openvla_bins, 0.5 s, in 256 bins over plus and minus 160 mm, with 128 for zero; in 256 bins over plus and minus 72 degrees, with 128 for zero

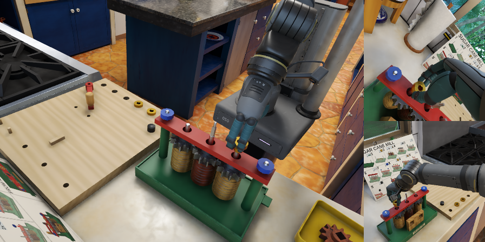R 108 37 443, -12 79 60, -57 44 -69, 21, tips 13 20 105, 18 53 105, 3 54 105. Base. Camera 471, 11 -79 -61

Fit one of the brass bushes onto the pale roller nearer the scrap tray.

127 133 132 128 128 128 19 127 128 128 128 128 128 128 128 128 128 128 128
